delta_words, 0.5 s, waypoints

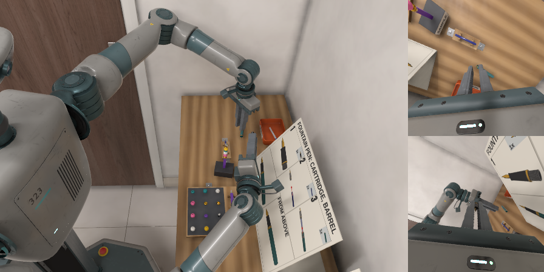R 165 751 677, 16 0 99, 27 96 -4, 9. L 154 894 880, 1 100 0, -56 0 83, 17. Base. Camera 978, 1 74 68, 100 -1 0

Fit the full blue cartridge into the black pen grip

R right 0 tipaway 0 close 9 L left 46 down 19 near 49 ccw 45 open 9 B500500500
